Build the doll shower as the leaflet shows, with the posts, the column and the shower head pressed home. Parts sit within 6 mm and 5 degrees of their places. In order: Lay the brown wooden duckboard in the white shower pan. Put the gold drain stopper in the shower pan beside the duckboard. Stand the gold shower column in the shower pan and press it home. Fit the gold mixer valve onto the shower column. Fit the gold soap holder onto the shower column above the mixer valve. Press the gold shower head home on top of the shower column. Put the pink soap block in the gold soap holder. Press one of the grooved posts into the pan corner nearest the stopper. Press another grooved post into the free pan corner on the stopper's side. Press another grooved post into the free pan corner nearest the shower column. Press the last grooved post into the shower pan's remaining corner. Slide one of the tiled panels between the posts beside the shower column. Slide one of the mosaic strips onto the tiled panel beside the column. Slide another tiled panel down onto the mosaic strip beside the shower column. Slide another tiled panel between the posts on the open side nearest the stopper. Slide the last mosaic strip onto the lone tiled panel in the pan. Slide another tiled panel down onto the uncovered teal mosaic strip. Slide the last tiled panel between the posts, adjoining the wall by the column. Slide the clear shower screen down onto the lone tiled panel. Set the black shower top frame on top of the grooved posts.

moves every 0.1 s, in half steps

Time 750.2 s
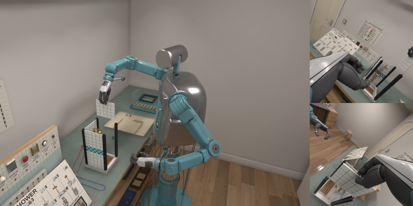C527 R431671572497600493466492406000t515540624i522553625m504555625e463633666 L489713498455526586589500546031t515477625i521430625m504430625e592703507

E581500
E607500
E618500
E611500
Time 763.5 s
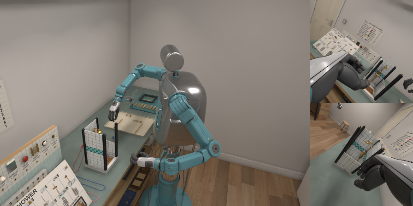C527 R437726612497600492452491413015t515532624i522562626m504562625e481657696 L489713498455526586589500546031t515477625i521430625m504430625e592703507

R459504582502530500500
R457504584502530500500t500497500i500502500m500502500e533490530
R457504586500530500500
R455504586500532500500t500497500i500502500m500502500
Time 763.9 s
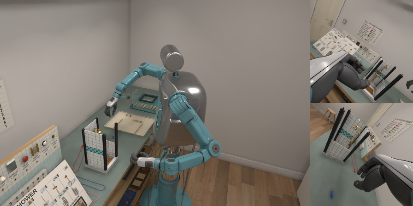C527 R428727630495600493433491426020t515529624i522564626m504564625e488655702 L489713498455526586589500546031t515477625i521430625m504430625e592703507

R455504586502532500500
R455504586502530500500t500498500i499502500m500503500
R457506586500530500500
R457506584500532500500t500498500i500503500m500503500
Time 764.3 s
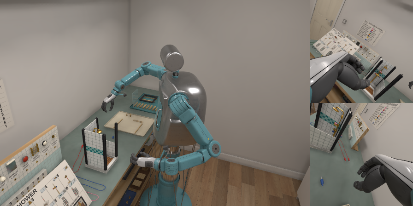C527 R419728646494600494420492441024t515528624i521566626m504567625e493655705 L489713498455526586589500546031t515477625i521430625m504430625e592703507

R455504584502532502500i500502500e506494505
R455504584502530502500t500497500i500503500m500502500
R455504584502530500500
R455504584500532500500t501497501i500502500m500502500
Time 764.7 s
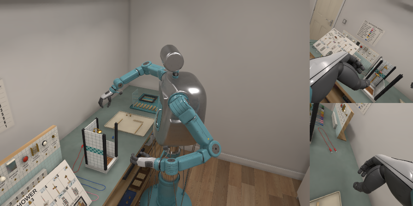C527 R409729666493600497407492463029t515525624i521569626m504569625e494654706 L489713498455526586589500546031t515477625i521430625m504430625e592703507

R455504586500532500500
R457506584502530500500t500498500i500502500m500502500
R460504576502528500500
R467502563502522502500t500498500
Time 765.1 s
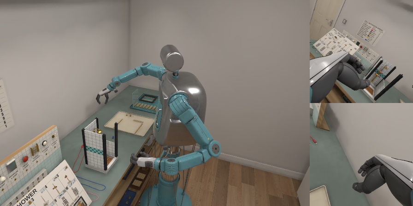C527 R401730682493600498402492482033t515523624i521571626m504571625e492656705 L489713498455526586589500546031t515477625i521430625m504430625e592703507

R477502546502516502500t500499500i500501500
R487500527502510500500
R495500512
hold
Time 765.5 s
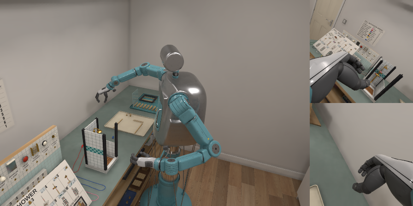C527 R397730688492600500401492490035t515522624i521572626m504571625e491656704 L489713498455526586589500546031t515477625i521430625m504430625e592703507

hold
B500499499
B499495491
B497488478
B494479462
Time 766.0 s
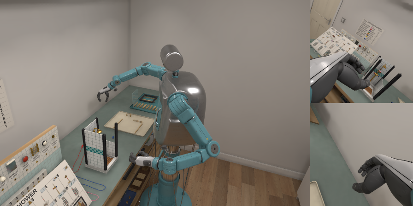C527 R401730695492600500401492493035t515522624i521572626m504571625e495656708 L487713502458526587590500543031t515477625i521430625m504430625e590703508

B491471449
B490466440
B489464434
B488463432
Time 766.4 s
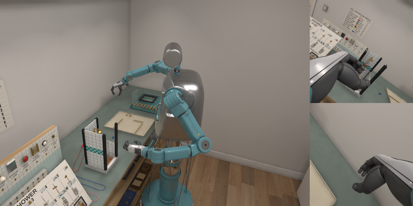C527 R427730735492600501401492511035t515522624i521572626m504571625e522656730 L477713529475526593596500526031t515477625i521430625m504430625e580703516

B489464435
B490468441
B492473450
R497498497500500500500 B494480463
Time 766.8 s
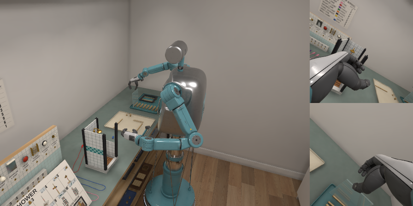C527 R462730770492600502405492529035t515522624i521572626m504571625e553656747 L472713559492526596600500508031t515477625i521430625m504430625e570703526

B497488478
hold
hold
hold
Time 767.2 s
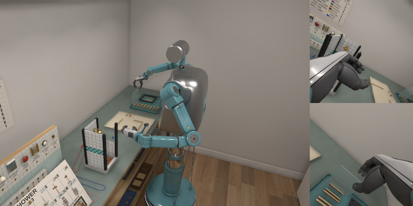C527 R469730776492600503406492533035t515522624i521572626m504571625e560656750 L471713565496526597600500504031t515477625i521430625m504430625e569703529

hold
hold
hold
hold
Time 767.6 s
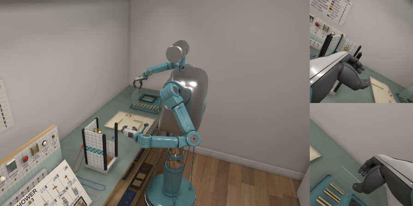C527 R469730776493600503406492533035t515522624i521572626m504571625e560656750 L471713564496526597600500504031t515477625i521430625m504430625e569703528

hold
hold
E496500
E477500
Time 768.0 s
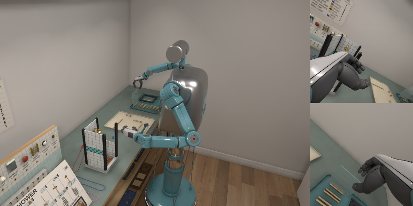C527 R469730776493600503406492533035t515522624i521572626m504571625e560656750 L471713564496526597600500504031t515477625i521430625m504430625e569703529

E446500
E413500
E391500
E385500
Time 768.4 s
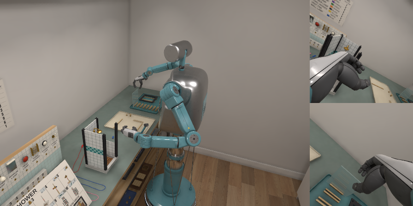C527 R469730776493600503406492533035t515522624i521572626m504571625e560656750 L471713564496526597600500504031t515477625i521430625m504430625e569703529

E398500
E427500
hold
hold
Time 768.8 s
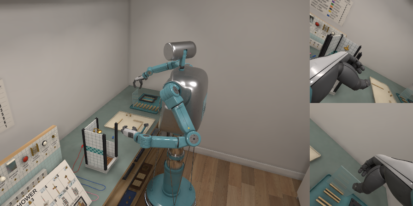C527 R469730776493600503406492533035t515522624i521572626m504571625e560656750 L471713564496526597600500504031t515477625i521430625m504430625e569703529

hold
hold
hold
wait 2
R497504501
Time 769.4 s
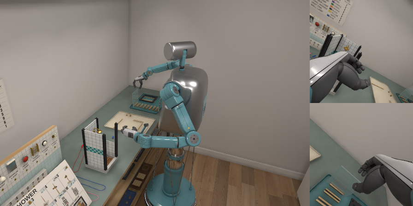C527 R469730776493600503406492533035t515522624i521572626m504571625e560656750 L471713564496526597600500504031t515477625i521430625m504430625e569703529

R495510501
R492518502
R489524503
R488526505
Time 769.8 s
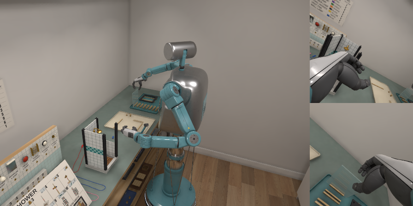C527 R467734776493600503406492533035t515522624i521572626m504571625e557658749 L471713564496526597600500504031t515477625i521430625m504430625e569703529

R489526503
R489520503
R492514502500498500500
hold
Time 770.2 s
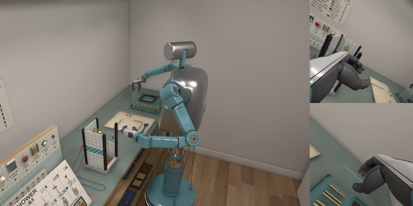C527 R465738777493600503406492532035t515522624i521572626m504571625e553661748 L471713564496526597600500504031t515477625i521430625m504430625e569703529

R498502499
hold
R500500500
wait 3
R500504500
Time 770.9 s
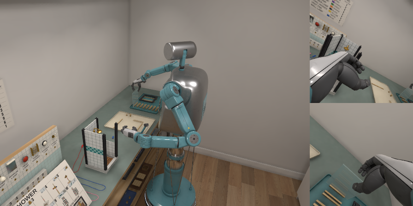C527 R465738777493600503406492532035t515522624i521572626m504571625e553661748 L471713564496526597600500504031t515477625i521430625m504430625e569703529

R500508500
R500510500
R500510500
R500510500
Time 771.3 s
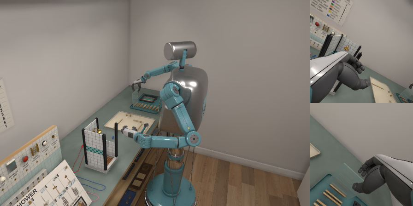C527 R465740777493600503406492532035t515522624i521572626m504571625e553662747 L471713564496526597600500504031t515477625i521430625m504430625e569703529

R500510500
R500510500
R500510500
R500510500
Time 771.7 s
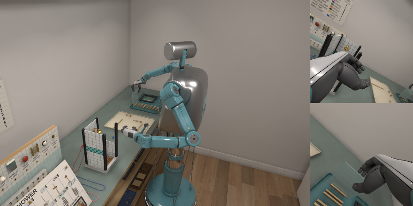C527 R465742777493600503406492532035t515522624i521572626m504571625e552663747 L471713564496526597600500504031t515477625i521430625m504430625e569703529

R500508500
hold
R500502500
hold
hold
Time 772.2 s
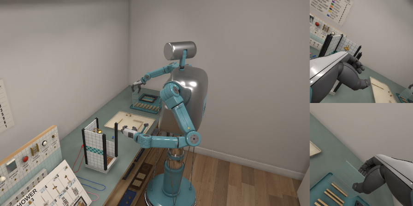C527 R465743777493600503406492532035t515522624i521572626m504571625e552664747 L471713564496526597600500504031t515477625i521430625m504430625e569703529

Rt500503500i500496500m501497500
Rt500505500i500494500m501495500
Rt500505500i500494500m500495500
Rt500505500i500494500m500495500
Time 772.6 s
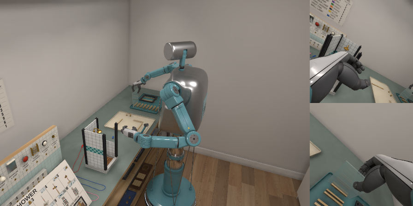C527 R465743777493600503406492532025t515526624i521566626m504567625e552664747 L471713564496526597600500504031t515477625i521430625m504430625e569703529

Rt500504500i500494500m500495500
Rt500504500i500494500m500495500
Rt500504500i500494500m500495500
Rt500504500i500494500m500495500
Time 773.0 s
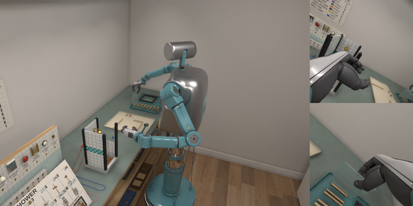C527 R465743777493600503406492532015t515530624i521560626m504562625e552664747 L471713564496526597600500504031t515477625i521430625m504430625e569703529

Rt500505500i500493500m500495500
Rt500505500i500493500m500495500
Rt500505500i500494499m500494500
Rt500505500m500494500
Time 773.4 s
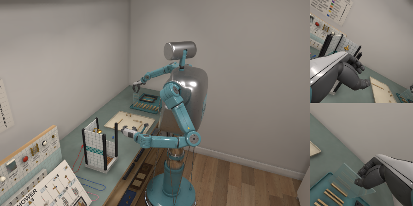C527 R465743777493600503406492532003t515536625i521553626m504555626e552664747 L471713564496526597600500504031t515477625i521430625m504430625e569703529

Rt500501499i500497499m500499499
Rt500505498i500495498m500500499
Rt501509496i499492497m500499498
Rt501512496i499491497m500498499
Ri499491497m500498499
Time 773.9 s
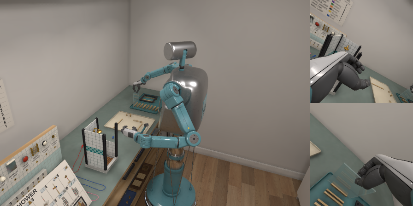C527 R465743777493600503406492532000t515537624i521552626m504553624e551664747 L471713564496526597600500504031t515477625i521430625m504430625e569703529

hold
hold
R500496500
R500494500
R500490500
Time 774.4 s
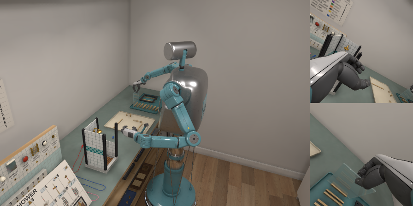C527 R465743777493600503406492532000t515537624i521551626m504553624e552664747 L471713564496526597600500504031t515477625i521430625m504430625e569703529

R501484498
R502478497
R503472495
R502464492
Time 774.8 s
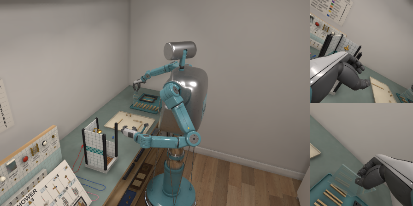C527 R465738776493600503406492532000t515537624i521551626m504553625e554661748 L471713564496526597600500504031t515477625i521430625m504430625e569703529

R504462486
R505458480
R504456473500498500500
R501454466500494500500e519474507
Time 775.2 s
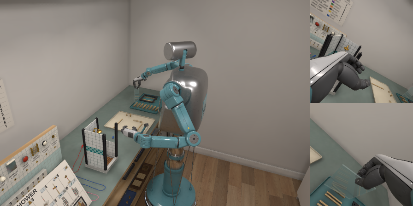C527 R466730772492600503405492532000t515537624i521551626m504554625e558657750 L471713564496526597600500504031t515477625i521430625m504430625e569703529

R499456458498492499500m500497499
R496458447498488499500
R493460440500484500500
R490458434500482500500
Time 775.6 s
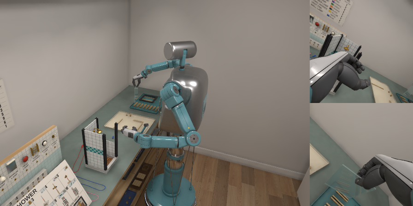C527 R465721762492600502403492523000t515537624i521551626m504554625e562653751 L471713564496526597600500504031t515477625i521430625m504430625e569703529

R490458429498482499500
R490460429498480499500
R490460429500480500500
R490460429500480500500t502510497m501496498e493484500
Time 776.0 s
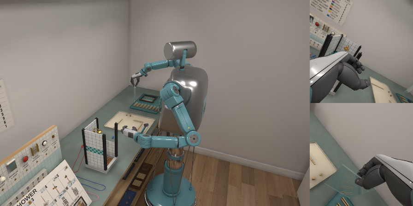C527 R464713749492600501401492511000t515537624i521551626m504553625e562651751 L471713564496526597600500504031t515477625i521430625m504430625e569703529

R490460429498480499500
R490460429498480499500
R489458428498480499500
R488460430500480500500
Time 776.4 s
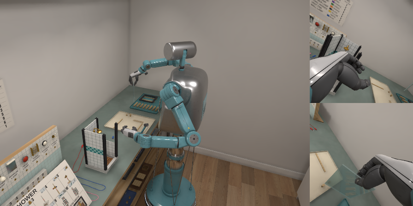C527 R461703731493600500400493495000t515537624i521551626m505553625e559648750 L471713564496526597600500504031t515477625i521430625m504430625e569703528

R489460431500480500500
R489460431500480500500
R488458430498480499500e474480494
R489458428498480499500
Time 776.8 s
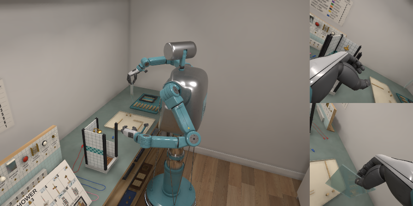C527 R459695717493600498402493480000t515537624i521551626m505553625e553645749 L471713564496526597600500504031t515477625i521430625m504430625e569703528

R490460429500480500500
R490460429500480500500
R489460431500480500500
R488458430498480499500
